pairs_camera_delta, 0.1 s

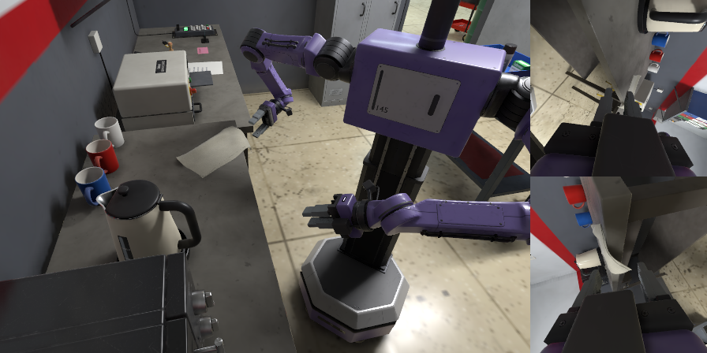R -43 -199 1313, -59 70 -39, 16 58 80, 67. L 115 101 793, -76 11 64, -44 -81 -39, 24. Camera 1613, 0 -75 -66

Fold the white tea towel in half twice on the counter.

R: position x=-2 y=+2 z=-3 rotation rx=+0.1 ry=+0.1 rz=+0.0 | L: position x=+0 y=+0 z=+0
